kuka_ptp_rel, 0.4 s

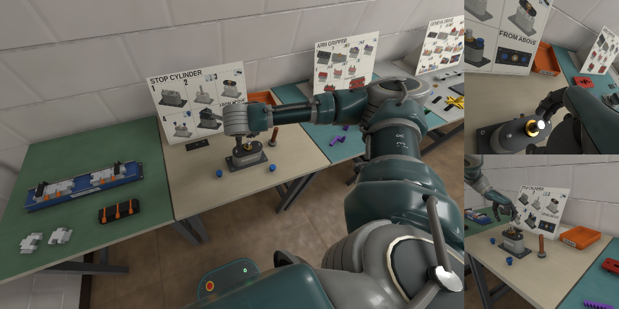R joints 84 53 -102 119 45 -92 114, 504 -211 163, -1 0 -100, 72 -69 0, 44, tips 15 17 124, 24 76 125, 6 76 125, -10 40 66, -21 40 59. Torso joints 810. Base. Head -20 55. Camera 121 -29 671, 54 -19 -82, -34 -94 0

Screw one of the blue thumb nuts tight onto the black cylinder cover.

PTP_REL {A1 -0.98, A2 4.15, A3 -7.13, A4 2.35, A5 -9.43, A6 30.25, A7 -30.41}
GRIP(44.3)
SET_little({little_x -0.3, little_y -1.0, little_z -0.1})
